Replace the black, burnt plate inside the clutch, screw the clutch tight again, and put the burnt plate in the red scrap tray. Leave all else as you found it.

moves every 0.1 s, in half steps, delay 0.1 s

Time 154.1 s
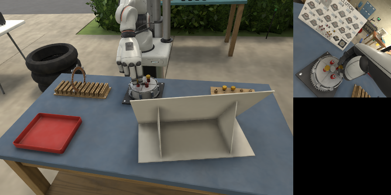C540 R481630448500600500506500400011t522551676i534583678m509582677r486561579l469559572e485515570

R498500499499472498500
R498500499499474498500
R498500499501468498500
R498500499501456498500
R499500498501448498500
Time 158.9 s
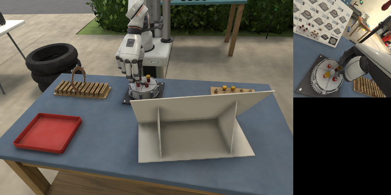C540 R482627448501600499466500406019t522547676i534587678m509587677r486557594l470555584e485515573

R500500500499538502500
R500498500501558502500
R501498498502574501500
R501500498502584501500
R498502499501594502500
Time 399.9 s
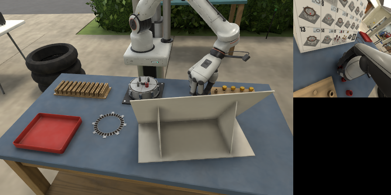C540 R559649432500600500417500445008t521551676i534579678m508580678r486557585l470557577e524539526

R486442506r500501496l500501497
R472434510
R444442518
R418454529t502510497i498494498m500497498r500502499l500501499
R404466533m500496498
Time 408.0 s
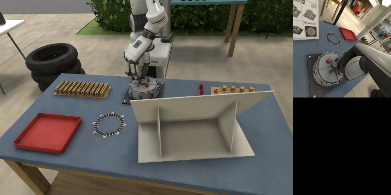C540 R484634458500600500417500445010t521550677i534580679m509580677r485561580l469560573e487516566

Rt500498500i500502500m500503500
Rt500496500i500504500m500504500
Rt500495500i500507500m500506500r500497504l501497504
Rt500497500r501496506l500498504
Rt500499500i500503499r500498509l501498507
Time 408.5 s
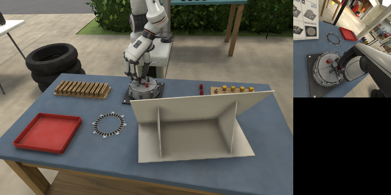C540 R484634458500600500417500445019t521546677i534586678m509586677r486560581l469559574e487516566

Rr500499507
R498492501r500500506
R499482502l500500502
R499474502r500500503l500500502
R500474500t500499500i500501500m500501500l500500502
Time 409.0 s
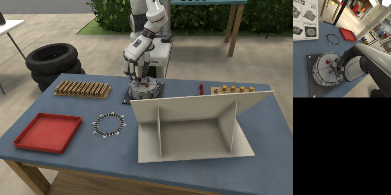C540 R484632458500600500417500445023t521544677i534588677m509588678r486557592l469556581e486515567

R502468499501496498500l501500502
R509464499501488498500
R531470495500472500500l501499501
R559484491500454500500l500499501
R583496488500440500500
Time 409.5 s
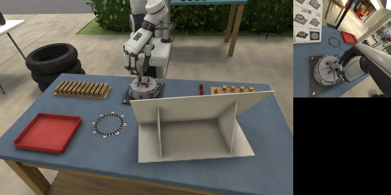C540 R488624458500600500423500436025t521544677i534589678m509589678r486557594l470556584e485515573

R599504484501430498500
R605508484501426498500
R603512483499426496500
R595512485499432496500
R579512487499440496500
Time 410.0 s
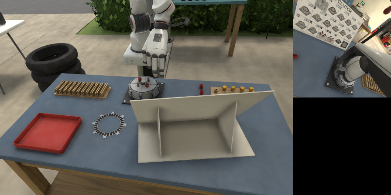C540 R513626453498600501476501403025t521544677i534589678m509589678r486557594l469555584e485515572

R572512489500446494500
R562512490500454494500
R557510490499458496500
R553510491499460496500
R553508491500462494500
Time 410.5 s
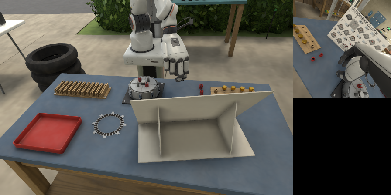C540 R532629449498600501524501403025t521544677i534589678m509589678r486557594l469555584e488516565

R554510494500462494500
R554510494499460496500
R557510492499458496500
R559510491501462496500
R564516490501468496500
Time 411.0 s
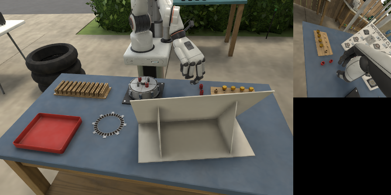C540 R549632446498600500561501421025t521544677i534589678m509589678r486557594l469555584e493518552

R559524491501474496500
R535532496
R515530500499496496500
R503518503
hold
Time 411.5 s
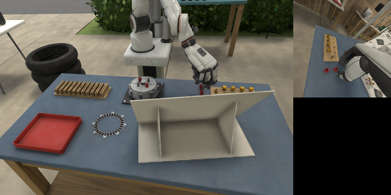C540 R559639444499600500573501432025t521544677i534589678m509589678r486557594l469555584e497521544

R498498501
hold
R499502502
R500514500
R500526500
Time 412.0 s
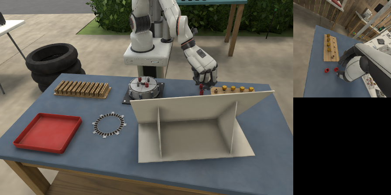C540 R559640443500600500573500432025t521544677i534589678m509589678r486557594l469555584e497521543

R500530500
R499530502
R498528501
R498524501
R498512501
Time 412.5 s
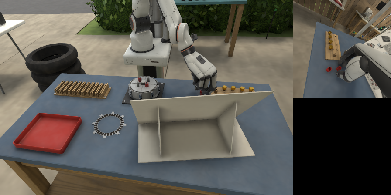C540 R560648443500600500573500432025t521544677i534589678m509589678r486557594l469555584e499523539

hold
hold
Rt500504500i500498500m500497500
Rt500505500i500497500m500496500
R499498502i500497500m500496500
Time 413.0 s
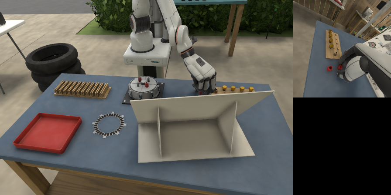C540 R560650443500600500573500432021t521546677i534588678m509588678r486557594l469555584e499523538

Rt500504500i500497500m500496500
Rt500504500i500497500m500496500
Rt500504500i500496500m500496500
Rt500499500i500496500m500495500
Rt500502499i499500500m500499500
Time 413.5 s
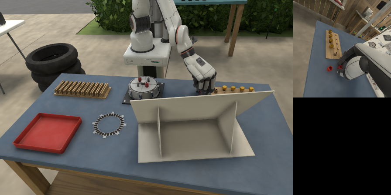C540 R560650443500600500573500432011t521551677i534584678m509582678r486557594l469555584e499523538

Rt501507498i499500500m500499499r500500498l501500498
Rt501513496i499498499m500498498r500500496l501501496
Rt501512496i499495498m500496497r500500496
Rt500510497i499494498m500495498r500500496l501501496
Rr500500496l501501497
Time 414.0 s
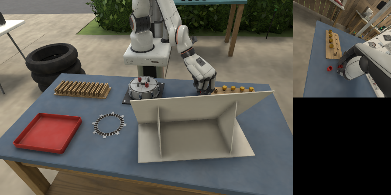C540 R560650443500600500573500432008t522554676i533584678m509581677r486557590l470556581e499523538

Ri499494498r500501496l501501497
Rr500501496l500501497
hold
Rr499501496l500501497
R499492502
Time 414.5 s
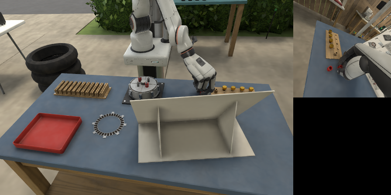C540 R560650443500600500573500432008t522553676i533584678m509581677r486558584l470558576e499523538

R499474502500502500500r499501497l500501497
R495454503
R482438503500504500500r500502498
R463436503500506500500
R434446503500508500500
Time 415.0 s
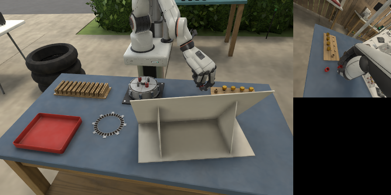C540 R557639443500600499571500430008t522553676i533584678m509581677r486560580l469559572e497521543

R411460504502508501500
R398470504502508501500
R394474505502508501500
R394476505502508501500
R394474505501508502500
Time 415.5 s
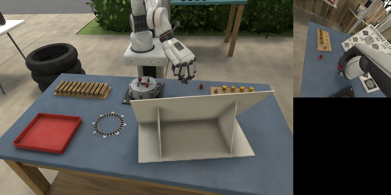C540 R533630445501600499565499424008t522553676i533584678m509581677r486560580l469559572e489517555

R394474505501508502500
R394476505501508502500t499509497r499501499
R394480505503508503500
R392482505503508503500
R393486503501508502500
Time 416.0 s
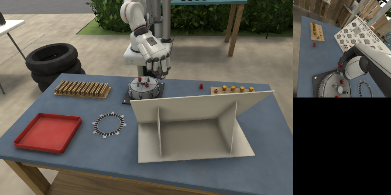C540 R504623446501600499559499420008t522553676i533584678m509581677r485561579l469559572e485516563

R400494505501508502500
R411502504501506502500
R426510502
R458522502
R482526503
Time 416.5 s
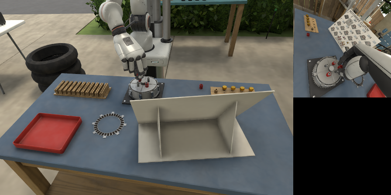C540 R481623448501600499555499417008t522553676i533584678m509581677r485561579l469559572e483516564

R495518503
hold
R500500500500500500500
hold
hold
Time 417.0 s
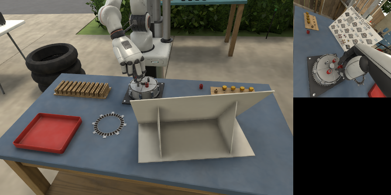C540 R480627448500600500555500417008t522553676i533584678m509581677r485561579l469559572e482516561

R499498502
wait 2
R501500502
R501504502
R502506501
R500508500
R499510502
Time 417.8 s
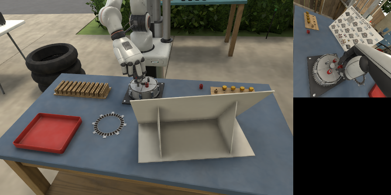C540 R481628448500600500555500417008t522553676i533584678m509581677r485561579l469559572e482516561

R499510502
R499508502t498509497m499494497r500501500
R499508502
R499510502
R499510502
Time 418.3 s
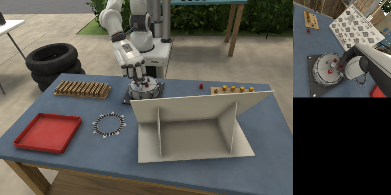C540 R481631448500600500555500417008t521553676i533583677m508580677r486561579l469559572e481516559

R499508502
R499508502
R499510502
R499510502
R499508502
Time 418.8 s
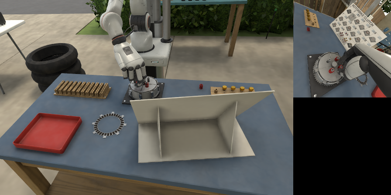C540 R481634448500600500555500417008t521553676i533583677m508580677r486561579l469559572e481517558

R499504502
R499498502
hold
hold
hold
hold
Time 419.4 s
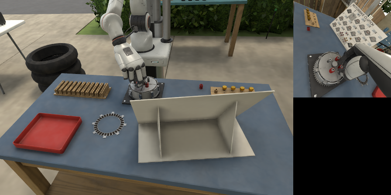C540 R481634448500600500555500417008t521553676i533583677m508580677r486561579l469559572e481517558

hold
Rt500507498i500496499m500497499
Rt500503500i500499500m500499500
Rt500499500i500501500m500501500l500500501
Rt500499500l500500501
Rt500498500i500502500m500502500l501500500
Rt500498500i500503500m500502500l501500499
